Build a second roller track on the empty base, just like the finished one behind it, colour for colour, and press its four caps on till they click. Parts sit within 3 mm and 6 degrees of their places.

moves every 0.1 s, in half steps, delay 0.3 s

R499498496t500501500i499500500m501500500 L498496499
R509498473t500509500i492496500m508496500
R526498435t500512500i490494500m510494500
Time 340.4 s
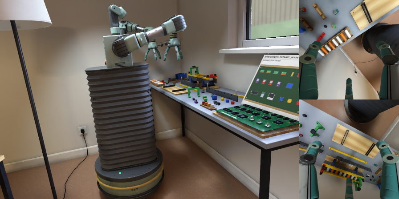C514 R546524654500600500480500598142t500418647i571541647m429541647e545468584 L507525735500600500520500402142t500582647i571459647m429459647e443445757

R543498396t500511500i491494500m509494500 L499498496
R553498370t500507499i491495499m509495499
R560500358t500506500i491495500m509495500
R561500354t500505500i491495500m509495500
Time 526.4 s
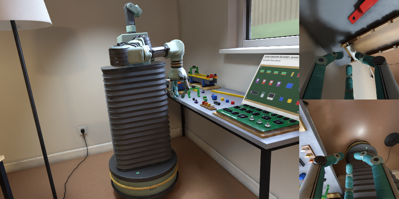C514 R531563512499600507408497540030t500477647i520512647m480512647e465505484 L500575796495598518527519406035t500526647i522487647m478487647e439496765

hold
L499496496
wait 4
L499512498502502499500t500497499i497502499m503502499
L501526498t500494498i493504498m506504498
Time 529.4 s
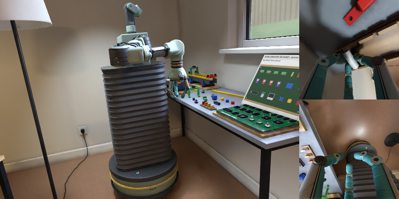C514 R531563512499600507408497540030t500477647i520512647m480512647e465505484 L500584796496598519526519405021t500520646i514489645m486489645e441497766

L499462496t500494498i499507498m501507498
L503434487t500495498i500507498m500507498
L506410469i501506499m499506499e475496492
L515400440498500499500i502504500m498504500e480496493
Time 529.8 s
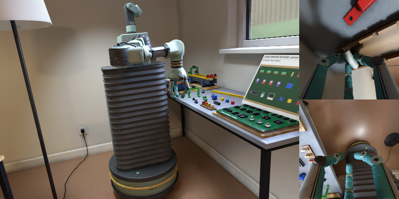C514 R531563512499600507408497540030t500477647i520512647m480512647e465505484 L500583796495598519526519405021t500521646i514489645m486490645e441497766

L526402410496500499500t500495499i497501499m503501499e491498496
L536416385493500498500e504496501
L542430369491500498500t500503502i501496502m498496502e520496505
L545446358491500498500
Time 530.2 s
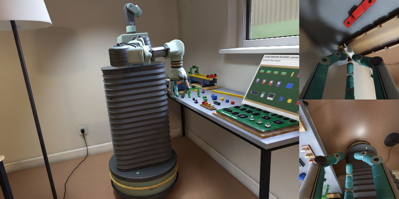C514 R531564512499600507408497540030t500477647i520512647m480512647e465506484 L502571790496598518526519405017t500516644i516495645m485495645e438496765

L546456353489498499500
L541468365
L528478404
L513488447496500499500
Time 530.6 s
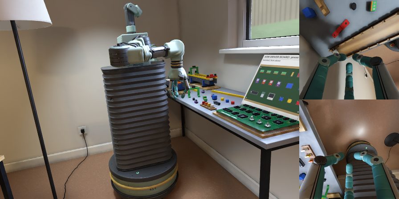C514 R531563512499600507408497540030t500477647i520512647m480512647e465505484 L508560771497599514526515404021t500518646i515491646m484491646e439496765

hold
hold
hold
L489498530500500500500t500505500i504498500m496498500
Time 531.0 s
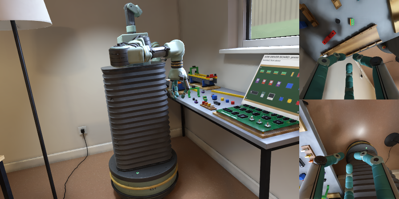C514 R531564512499600507408497540030t500477647i520512647m480512647e465505484 L513557757497599512526512404022t500519646i516490647m483491647e446496767

L479500561
L466504598502498501500m497498500
L457508619i502499500
L454516630502496501500
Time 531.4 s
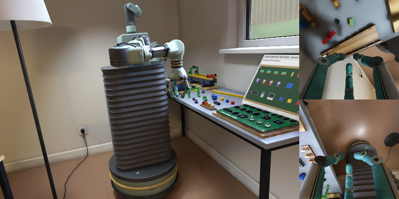C514 R531564512499600507408497540030t500477647i520512647m480512647e465505484 L512557758498599511526511404026t500522646i518490647m482490647e446495767

L454526632
L457544625504498501500
L460562614504498501500
L469574585
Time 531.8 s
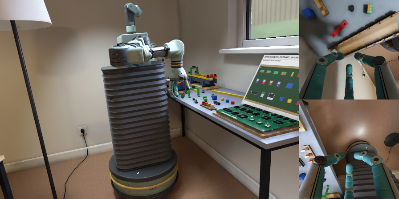C514 R531563512499600507408497540030t500477647i520512647m480512647e465505484 L507559775497599511528512405031t500524646i520488647m480488647e439495765

L477578556
L488558526
L492534510
hold
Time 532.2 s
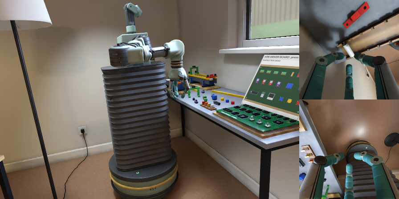C514 R531563512499600507408497540030t500477647i520512647m480512647e465505484 L501568792496599512528513405031t500524646i520488647m480488647e438495765

hold
hold
hold
L502512499500498500500
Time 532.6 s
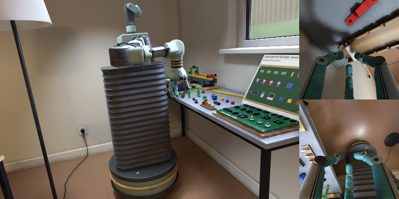C514 R531563512499600507408497540030t500477647i520512647m480512647e465505484 L500575794496599513528514405031t500524646i520488647m480488647e439496765

L502526499
L501542498
L499546498
L499536498
hold
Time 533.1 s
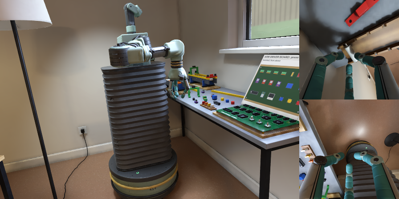C514 R531563512499600507408497540030t500477647i520512647m480512647e465505484 L500576794496599513529514405031t500524646i520488647m480488647e439496765

hold
hold
hold
hold
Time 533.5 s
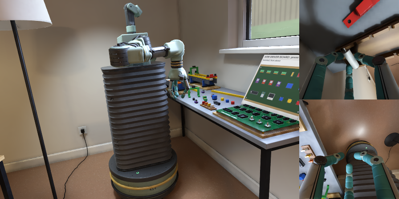C514 R531563512499600507408497540030t500477647i520512647m480512647e465505484 L501582794496599513529514405031t500524646i520488647m480488647e442497766

Lt500497500i496502500m504502500
Lt500496500
Lt500496500
Lt500498499i497502498m503502498
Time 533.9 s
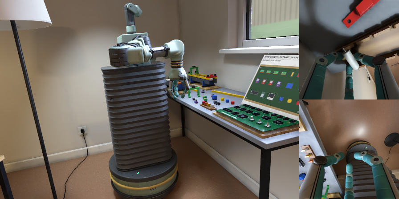C514 R531563512499600507408497540030t500477647i520512647m480512647e465505484 L501583794496599513529514405031t500524646i520488647m480488647e442497766

Lt500495497i493505496m507505496
Lt500493496i491507494m510506494
Li493506496m508505496
Lt500492497i494505497m506506497
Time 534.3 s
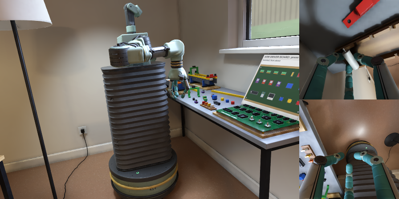C514 R531563512499600507408497540030t500477647i520512647m480512647e465505484 L501583794496599513529514405026t500522647i517489647m483489647e442497766

Lm503505498
Lt500491497i498504499m502505499
Li499505499
hold
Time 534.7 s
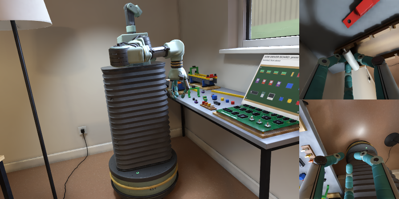C514 R531563512499600507408497540030t500477647i520512647m480512647e465505484 L501583794496599513529514405017t500522646i511491643m490491643e442497766

L499496498t500493497i500505499m501506498
L499482498t500494498i501504500m500505499
L499464498i502504500m498505499
L503436487t500494498i503504500m497504500
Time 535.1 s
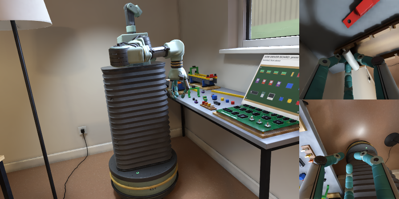C514 R531563512499600507408497540030t500477647i520512647m480512647e465505484 L501583794496599513529514405017t500521646i510491644m490491644e442497766

L507416471t500494498
L517408440i503503501
L528410410t500495498i504503501m497503501
L537422383
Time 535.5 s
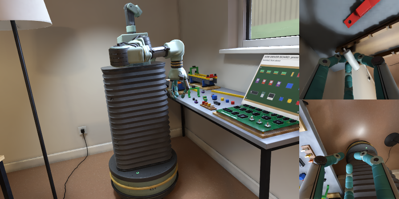C514 R531563512499600507408497540030t500477647i520512647m480512647e465505484 L501579794496599513529514405018t500522647i511491644m489491644e440497766

L541436367
L543450358501500502500
L545460356i501503500
L546468353499500502500
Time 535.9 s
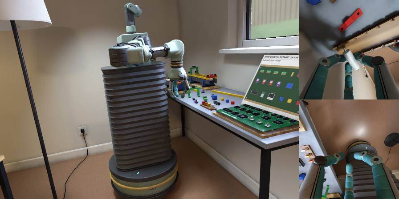C514 R531563512499600507408497540030t500477647i520512647m480512647e465505484 L505566783496599513529514405019t500522647i513491645m488491645e438495765

Re502500499 L547472351e592502513
L547478349e609500513
L547480351e622496507
L545484351e636496499
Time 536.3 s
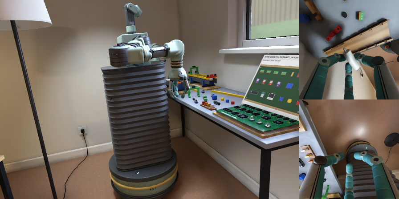C514 R531564512499600507408497540030t500477647i520512647m480512647e465505484 L512559761496599514529514405020t500522647i514491645m487491645e446496767

L545488351
L545490349499500502500
L547492349
L547494349
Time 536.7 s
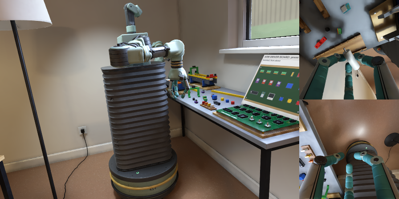C514 R531564512499600507408497540030t500477647i520512647m480512647e465506484 L519556739495599513529514405020t500522647i514491645m487491645e463496768

L547496349
L547496349
L547498349
L547500349498502501500
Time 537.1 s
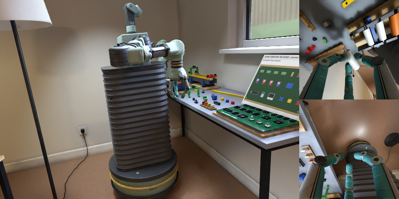C514 R531564512499600507408497540030t500477647i520512647m480512647e465505484 L527555716494599513529514405020t500522647i514491645m487491645e488496764

L547502349
L547504349
L545504351498500501500
L545508351e608528362
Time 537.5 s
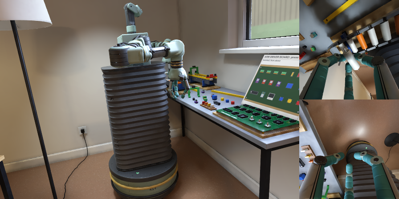C514 R531564512499600507408497540030t500477647i520512647m480512647e465505484 L534555693494599513529514405020t500522647i514491645m487491645e514499751

L545512351
L544522354
L542532363i500502499
L533544390
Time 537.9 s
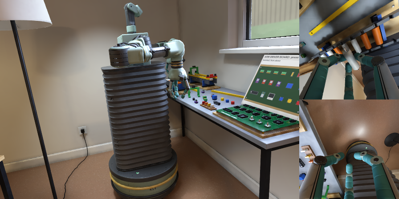C514 R531564512499600507408497540030t500477647i520512647m480512647e465505484 L542556670493599513528514405020t500522647i514491645m487491645e534502732

L523550424
L512540458i500502499m500502499
hold
hold
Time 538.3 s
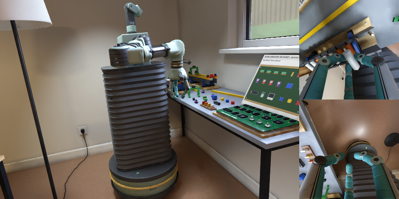C514 R531564512499600507408497540030t500477647i520512647m480512647e465505484 L549561649493599513528514405020t500522647i513491645m487491645e546506711

hold
hold
L498498501
L498498501
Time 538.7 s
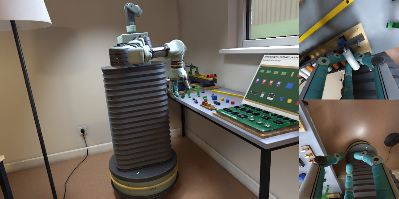C514 R531564512499600507408497540030t500477647i520512647m480512647e465505484 L551566644493599512528514405020t500522646i513491644m487491645e547510706

hold
hold
L497498503
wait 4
L499506502501500502500
L499514502499500504500
L497518503
L497518503
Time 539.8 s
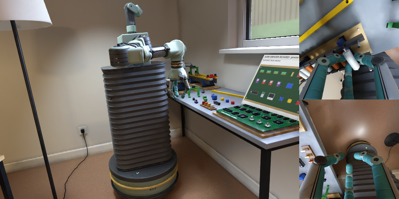C514 R531564512499600507408497540030t500477647i520512647m480512647e465505484 L551566644493599512528514405020t500522646i513491644m487491645e547510706

L497516503
L497516503
hold
hold
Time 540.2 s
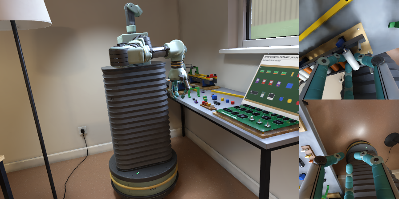C514 R531564512499600507408497540030t500477647i520512647m480512647e465505484 L550569644491599512528514405020t500522646i513491644m487491645e547512707

hold
Rt500497500i503501500m497501500 Lt500496499i501502501
Lt500499500i500501500m500501500
Lt500501500i501499500m499500500
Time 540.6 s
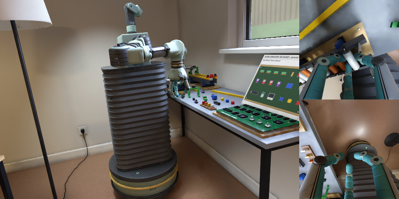C514 R531564512499600507408497540030t500477647i520512647m480512647e465505484 L550571644491599512528514405020t500522646i513491644m487491645e546513707

Rt500499500 Lt500502500i502499500m498499500
Lt500502499i504498500m497498500
hold
Lt500501500i504498501
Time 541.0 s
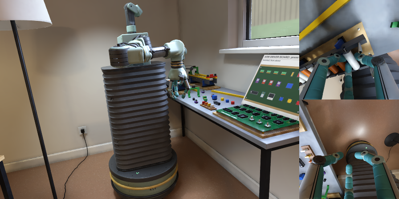C514 R531564512499600507408497540035t500475647i522513647m478513647e465505484 L550571644491599512528514405021t500524647i512491644m487491645e546513707

Li504498502m498499501
R502496506 L499496502t500499500i505498502
R519490526500498500500 L499482502t500499500m497499501
R542484549500496500500 L501462504500502500500i506498502e504482499
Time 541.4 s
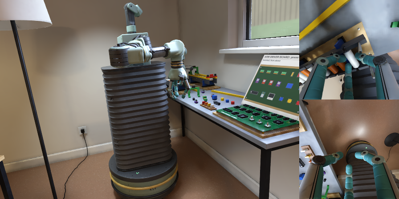C514 R531564512499600507408497540036t500474647i523513647m477513647e465505484 L550571644491599512528514405024t500526646i513490643m486489644e546513707

R566482578499492498500 L512438507498512501500
R583484596498490499500 L529422515494528502500i501500500
R593488608498486499500 L562428529490550501500i501500501m497499501
R596490613498484499500 L594444541485568500500i502500501m496499501
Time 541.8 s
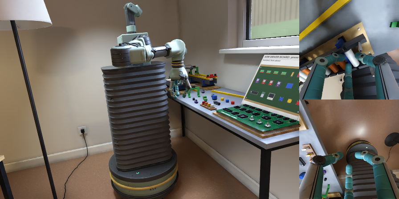C514 R533563514499600507408497539036t500474647i523513647m477513647e469505483 L550569644491599512528514405028t500525647i517488644m484488645e546512707

R597490617498482499500 L615476552485582498500i503499501m496499501
R598492619499480498500 L623506557484588496500
R600492618499480496500 L611546551484590494500i502499501e487508528
R597494617499480498500 L592576544485586491500e487538522
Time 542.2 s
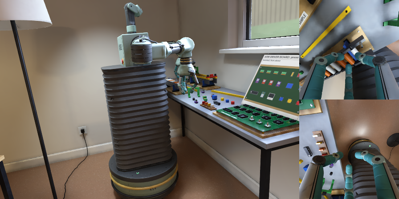C514 R547561529499600506406497533036t500474647i523513647m477513647e493503481 L558559647493599510508510401031t500525647i519488645m481488646e546502710

R597496617498480499500e674448578 L562594531488570493500e489558513
R597496617498480499500e665448593 L536596519492550494500m499500500
R597496617497480497500e653458602 L515570510
R599496617497478497500e638462606 L503540505499514496500
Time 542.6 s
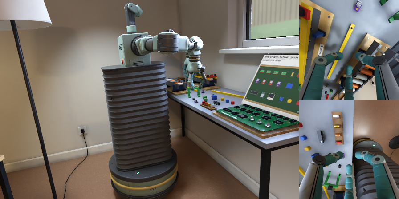C514 R562561546499600505403498524036t500474647i523513647m477513647e522495486 L576563655498600503464502407034t500525647i521487646m479487646e545500715

R599496617499478496500
R597498617499478498500
R598496619499480498500
R598498619498480499500
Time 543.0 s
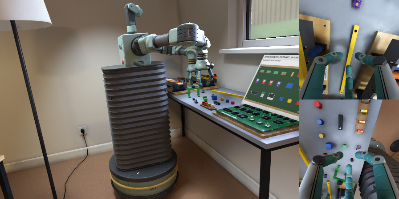C514 R578561564500600503401499513036t500474647i523513647m477513647e546488500 L580575657500600500445501417035t500525647i522487647m478487646e543508716

R600498618498480499500 L498498501
R600500618498482499500
R599502617499484498500
R594504614499486498500
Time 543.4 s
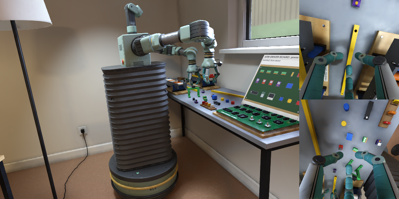C514 R593561581500600502400500502036t500474647i523513647m477513647e563485518 L581576657501600501444501417035t500525647i522487647m478487646e543508716

R580514599499490498500
R562522579499492498500
R538522550
hold
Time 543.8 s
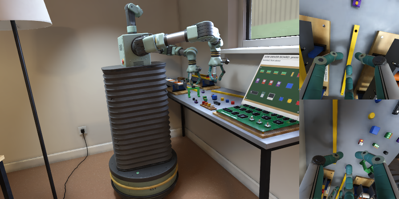C514 R608561598499600500400499493036t500474647i523513647m477513647e574485539 L581576657501600501444501417035t500525647i522487647m478487646e543508716

R506504509
hold
hold
hold
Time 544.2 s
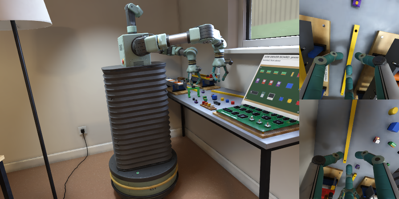C514 R617565608499600500401499490036t500474647i523513647m477513647e578488551 L581576657501600501444501417035t500525647i522487647m478487646e543508716

hold
hold
R496496501
hold
R496494501
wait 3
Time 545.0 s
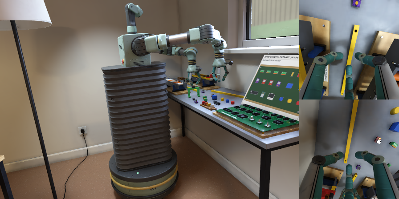C514 R617565609500600500401500489036t500474647i523513647m477513647e578488551 L581576657501600501444501417035t500525647i522487647m478487646e543508716

L492488519500514500500t500501500i501500500
L486480539500528500500
L480480563500548500500
L473488579498564501500
L472504588499576502500
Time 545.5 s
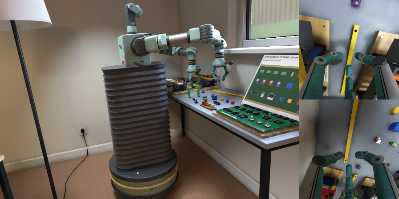C514 R617565609500600500401500489036t500474647i523513647m477513647e578488551 L580576657501600501443501418035t500525647i522487647m478487646e543508716

L472518588500580500500
L474540575500576500500
L480556557500564500500
L486562535500544500500
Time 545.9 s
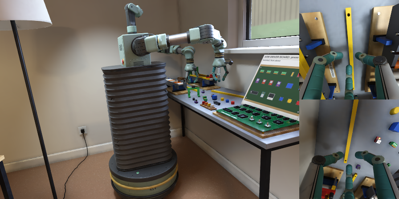C514 R617565609500600500401500489036t500474647i523513647m477513647e578488551 L577574668501600500422501437036t500526647i523487647m478487646e538504726

L492556517
L495538505
hold
L498508501
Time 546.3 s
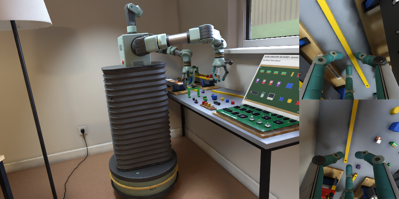C514 R617564609500600500401500489036t500474647i523513647m477513647e578488551 L574581678501600500405501468036t500526647i523487647m478487646e533505733

hold
hold
hold
Lt500496500i496502500m503502500
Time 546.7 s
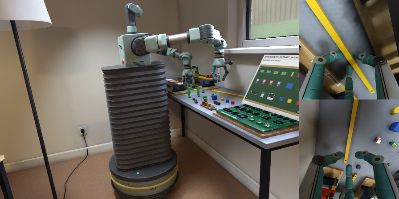C514 R617565609500600500401500489036t500474647i523513647m477513647e578488551 L574586678501600500404501473036t500526647i523487647m478487646e533507733

L496500501t500495500i496503500
Lt500495500i496503500m504502500
L496502501t500495500i496503500m504502500
L498502501500500500500t500495500i495502500m504502500
L498502501i496502500m504502500
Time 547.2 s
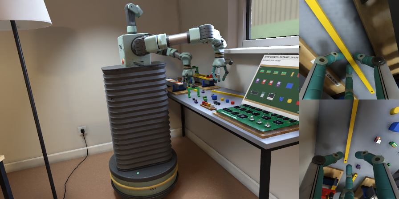C514 R617564609500600500401500489036t500474647i523513647m477513647e578488551 L574587679501600500404501473029t500522647i520489647m480489646e533508733

L498500501t500497499i496502498m503502499
L498498501t500494497i493504496m506504497
L498482501t500491496i490507495m509506495
L498462501500500500500i492506496
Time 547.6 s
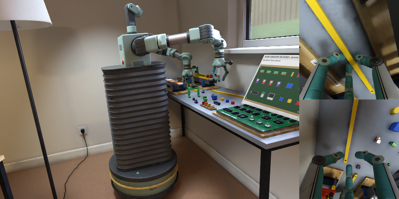C514 R617564609500600500401500489036t500474647i523513647m477513647e578488551 L574586678501600499404500473021t500519647i516490647m484490647e533508733

L496434499t500491496e500466506
L489410499i494505497m506505497e498452509
L477388498499500502500e493438514
L461376494499500504500e492430517
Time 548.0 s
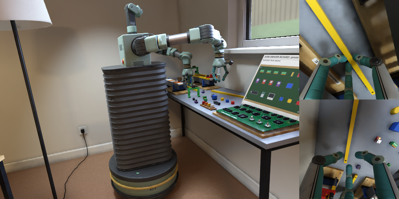C514 R617565609500600500401500489036t500474647i523513647m477513647e578488552 L574584679500600500404500473014t500518646i511492645m489492644e533507733

L437376488498500507500
L413386484498500509500
L389410480
L372432476498500509500
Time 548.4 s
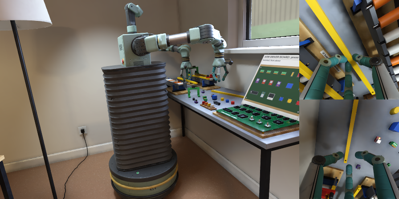C514 R617564609500600500401500489036t500474647i523513647m477513647e578488551 L571568678499600499404499473012t500517646i509492644m491492644e532498735

L361458475
L361480475498500509500
L385504479
L413522486i496506497m503506497
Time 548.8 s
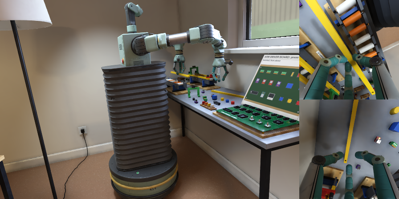C514 R617565609500600500401500489036t500474647i523513647m477513647e578488552 L554555675496600498404495473012t500517646i509492644m491492644e528490739

L448522491
hold
hold
hold
